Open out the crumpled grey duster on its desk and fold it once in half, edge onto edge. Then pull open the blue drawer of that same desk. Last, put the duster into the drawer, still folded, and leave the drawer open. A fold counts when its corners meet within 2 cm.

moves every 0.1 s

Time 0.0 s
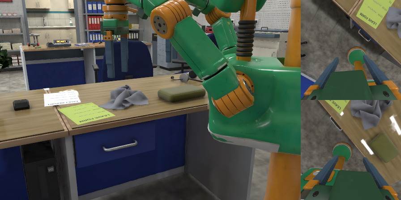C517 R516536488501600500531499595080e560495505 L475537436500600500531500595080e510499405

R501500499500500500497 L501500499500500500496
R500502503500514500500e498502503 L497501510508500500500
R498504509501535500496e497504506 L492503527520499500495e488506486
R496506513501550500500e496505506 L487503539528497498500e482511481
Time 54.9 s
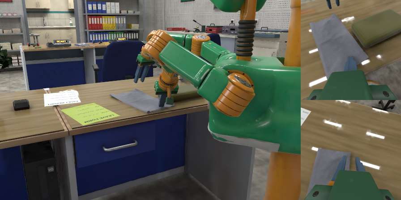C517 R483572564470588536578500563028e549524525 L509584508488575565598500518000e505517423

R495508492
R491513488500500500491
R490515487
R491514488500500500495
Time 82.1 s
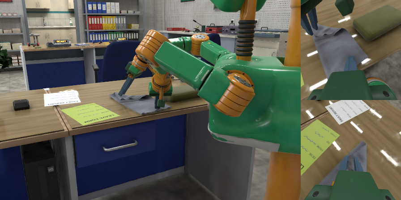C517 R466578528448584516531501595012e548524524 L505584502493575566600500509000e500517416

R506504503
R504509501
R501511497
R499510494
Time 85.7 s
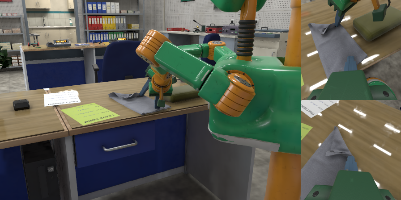C517 R486582543452581533556500583000e566531531 L505584502493575566600500510000e500517416

R485497524499512500500
R485497524500511500500
R485496524500510500500
R485496525500510500500
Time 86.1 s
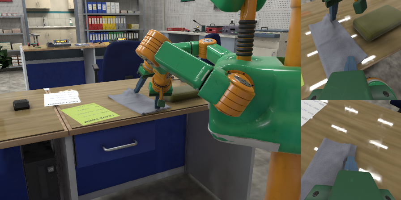C517 R479582554458582539568500573000e557528529 L505584502493575566600500510000e500517416

R487495524500507500500
R489492523
R493486520503497503540
R499479514506489507540
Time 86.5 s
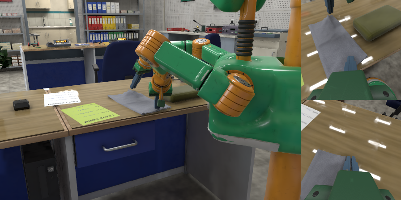C517 R475578563457581540569500573014e550528526 L505584502494575566600500509000e500517416

R502479508507487507540
R502489503504493504525
hold
hold
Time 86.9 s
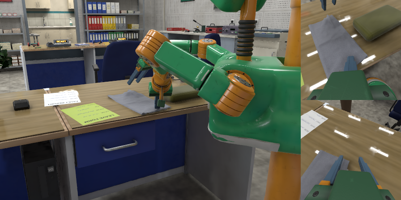C517 R476574565449576540562500579050e556529529 L505584502493575566600500509000e500517416

hold
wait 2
R497504508504494506510
R493509517508488512520
R492511521509486515500
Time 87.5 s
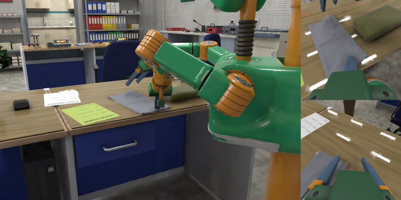C517 R474576568440570539554500584070e559532530 L505584502494575566600500509000e500517416

R492509519509487515500
R495505512506492510500
R499500505
R501499501501500501500
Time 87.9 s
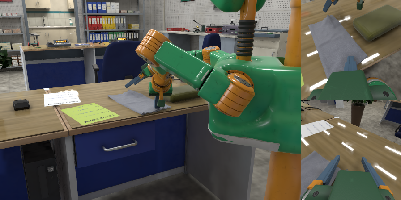C517 R472579574426558535543500590070e562536531 L505584502493575566600500510000e500517416

hold
hold
R499496484498502496477
R498492469495504491460e492485497
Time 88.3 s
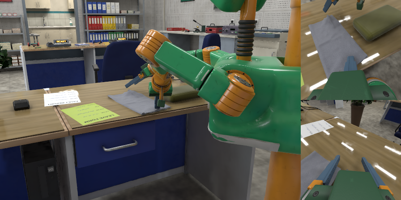C517 R472579573427558536544500590070e562536531 L505584502493575566600500509000e500517416

R497490463494504489460e488482495
R497491463494504489462
R499499465495504490500
R500506467495505491491
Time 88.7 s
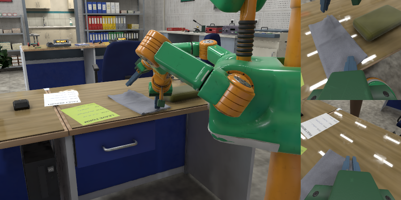C517 R470575557440572535550500586008e557529529 L505584502493575566600500509000e500517416

R501512473495504492500
R501515480496503494500
R501518488
R501518494499500499500 L501501498
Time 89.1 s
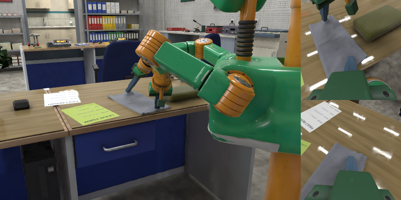C517 R470582549448578534555500584000e552528527 L505584502493575566600500510000e500517416

R500511493 L501501494
R499504489 L502501490
R498501486 L501501488
R497499487 L501501489
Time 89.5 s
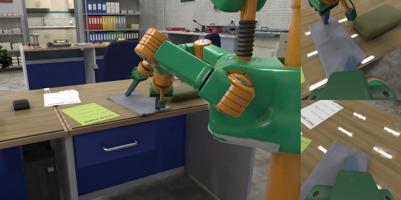C517 R470584546448578534555500584000e552529527 L505584499493575566600501510000e500516414

R499490491 L501501493
R500480497500499500510
R502480505501499502500
R501485512502498504522
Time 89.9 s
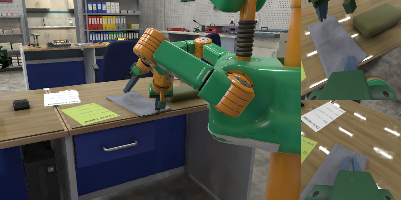C517 R469579544448578534554500584010e552527527 L505584498493575566600500510000e499516413

R501493522504497507500
R502499530506496509520
R503502533506496510500
R503502533506496510521
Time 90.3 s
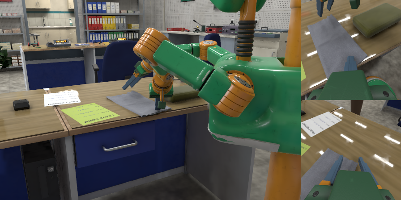C517 R470577556437569535549501587050e559531530 L505584497493575566600500510000e499516413

R502503533506496511500
R502502531506496510500
R502501520504497506500
hold
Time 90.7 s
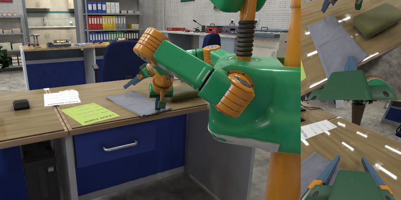C517 R471579568427558535543501590070e563535531 L505584498493575566600501510000e499516413

R501499500501500501500
hold
hold
R493499509501502501500
